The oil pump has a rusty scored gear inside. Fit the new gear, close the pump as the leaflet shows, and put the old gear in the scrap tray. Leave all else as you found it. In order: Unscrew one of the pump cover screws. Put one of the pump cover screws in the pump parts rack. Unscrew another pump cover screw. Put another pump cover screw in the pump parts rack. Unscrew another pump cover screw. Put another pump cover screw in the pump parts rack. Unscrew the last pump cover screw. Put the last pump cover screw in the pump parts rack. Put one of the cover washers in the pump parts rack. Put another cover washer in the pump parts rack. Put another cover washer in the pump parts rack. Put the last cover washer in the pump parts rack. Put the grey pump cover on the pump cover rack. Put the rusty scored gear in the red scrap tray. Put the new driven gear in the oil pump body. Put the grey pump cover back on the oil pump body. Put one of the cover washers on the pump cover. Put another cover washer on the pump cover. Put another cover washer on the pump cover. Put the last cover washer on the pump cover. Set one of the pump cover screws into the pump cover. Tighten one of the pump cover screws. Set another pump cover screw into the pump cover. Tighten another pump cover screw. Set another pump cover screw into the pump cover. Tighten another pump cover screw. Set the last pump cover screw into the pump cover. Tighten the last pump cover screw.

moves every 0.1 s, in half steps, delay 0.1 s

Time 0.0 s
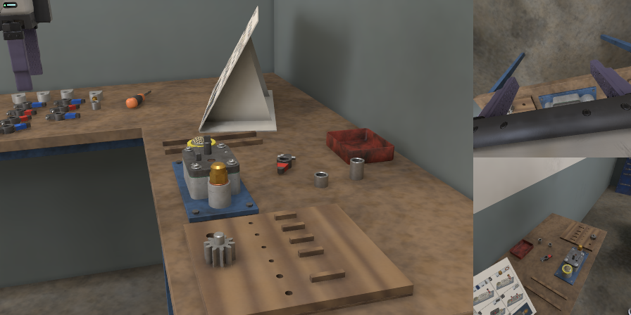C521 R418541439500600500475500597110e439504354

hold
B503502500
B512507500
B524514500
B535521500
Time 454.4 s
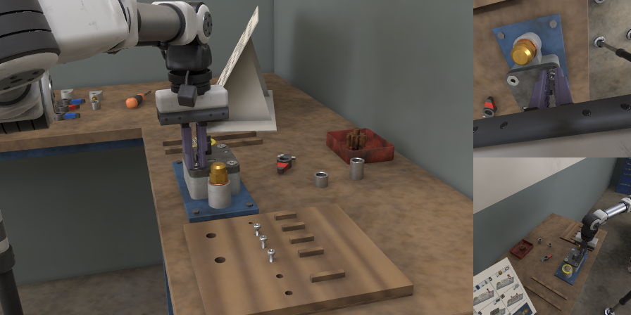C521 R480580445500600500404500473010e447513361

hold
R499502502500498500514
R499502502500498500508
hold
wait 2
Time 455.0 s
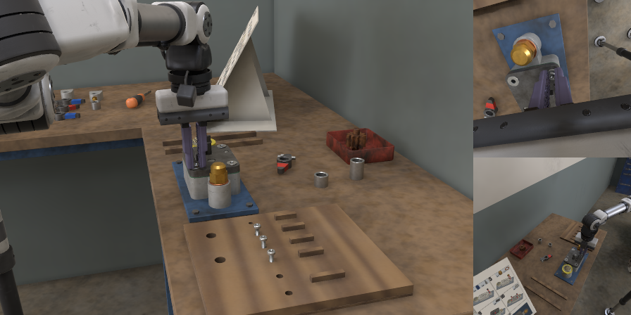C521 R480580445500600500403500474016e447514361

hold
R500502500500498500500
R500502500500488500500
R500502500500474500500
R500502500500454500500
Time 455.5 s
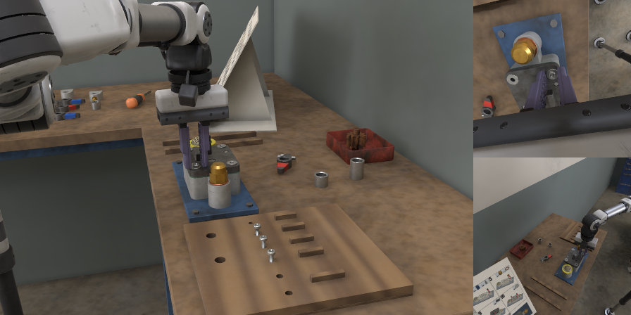C521 R480580445500600500405500469018e447514361

R500500500500432500500
R501500498500412500500
R501500498500398500500e519556491
R500500500500392500500
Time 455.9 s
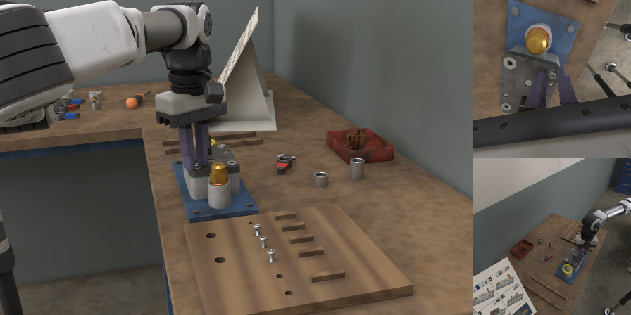C521 R479580445500600500442500419018e450523359

R500500500500392500500
R500500500500392500500
R500500500500392500500
R500500500500392500500e510526501
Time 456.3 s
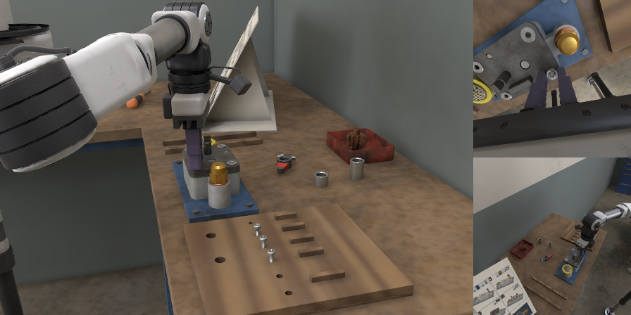C521 R479580445500600500507500400018e453531359

R500502500500392500500e504510501
R500502500500390500500e504508501
R500500500500390500500e500500500
R500502500500392500500e504508501
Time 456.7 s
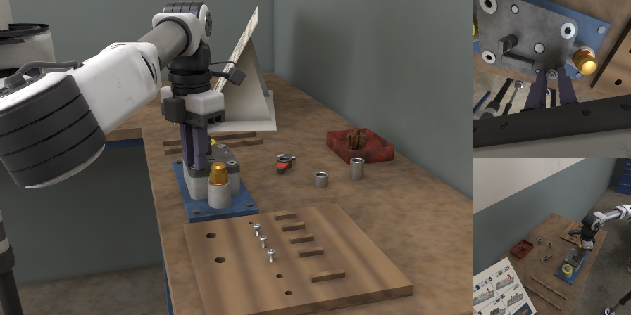C521 R479580445500600500576500436018e455535359

R500500500500392500500e498496499
R500500500500392500500e500502500
R500500500500392500500e496490499
R500502500500392500500e500500500
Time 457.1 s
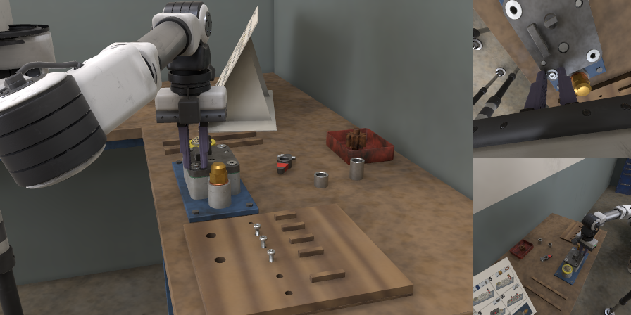C521 R479580445500600500600500509018e455535359

R500502500500392500500e498498499
R500502500500392500500e500502500
R500502500500392500500e502508501
R500502500500392500500e500500500
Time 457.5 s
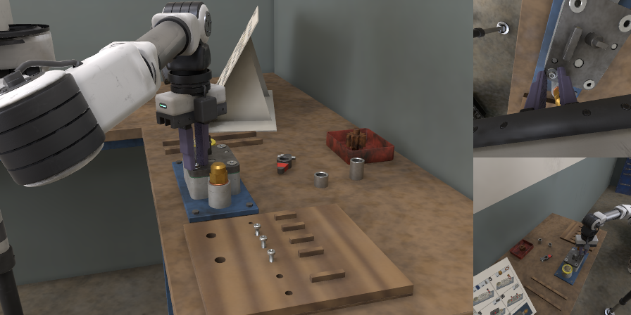C521 R479580444500600500564500577018e454535359

R500502500499392502500e504508501
R500502500499392502500e500496500
R498502501500390500500e500504500
R498502499500390500500e498498499
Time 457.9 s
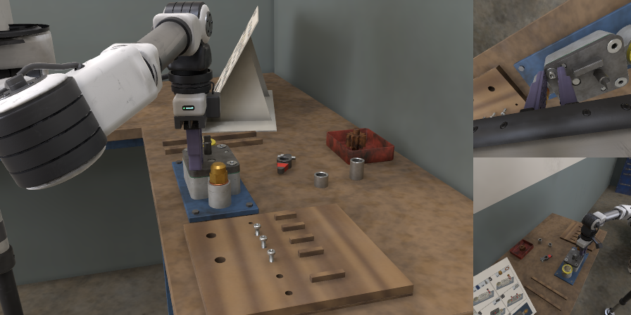C521 R480580445500600500490500599018e455535359

R500502500500394500500e501500502
R500502500500404500500e506514502
R500500500500416500500e510526503
R500500500498436499500
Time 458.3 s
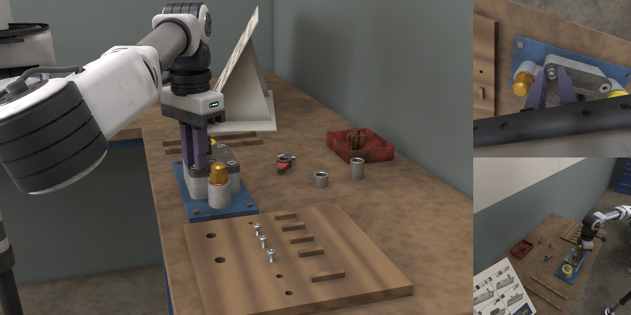C521 R480580445500600500426500567018e455537359

R500500500498458499500
R500500500500480500500
hold
hold
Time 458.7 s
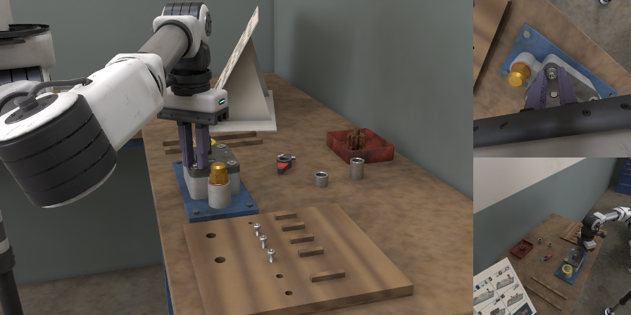C521 R480580445500600500411500545018e457540359

hold
R500500500500500500482
hold
hold
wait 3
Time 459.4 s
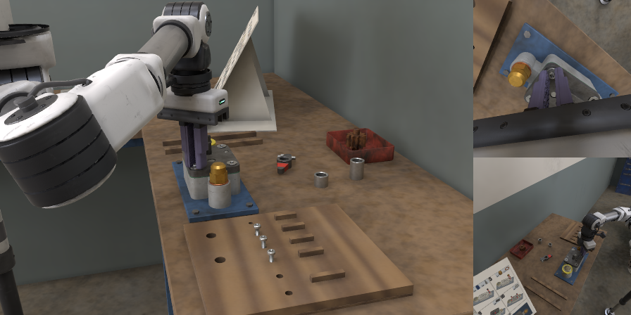C521 R480580445500600500411500545010e457540359

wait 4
R500500500500506500500
R500500500500516500500
R500500500500534500500
R500500500500556500500
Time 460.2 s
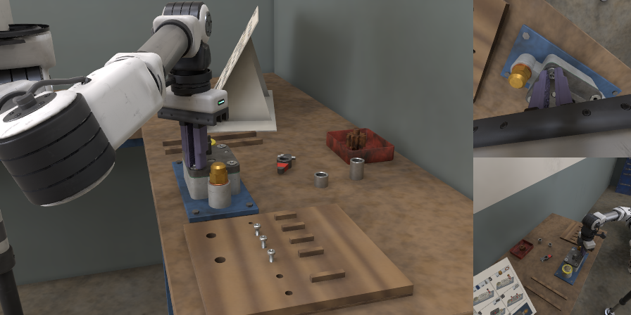C521 R480580445500600500417500556010e456539359

R500500500500578500500
R500500500500596500500
R500500500500604500500
R498500501500608500500e481446501
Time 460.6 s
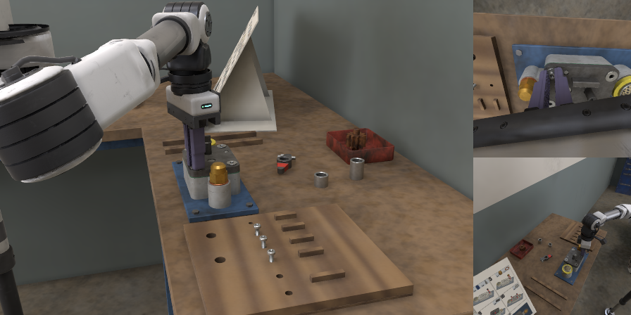C521 R480580445500600500468500595010e453531359

R498500501500608500500e479444502
R498500501500608500500e480446505
R498500501500608500500e481450507
R499502502500608500500e479448509
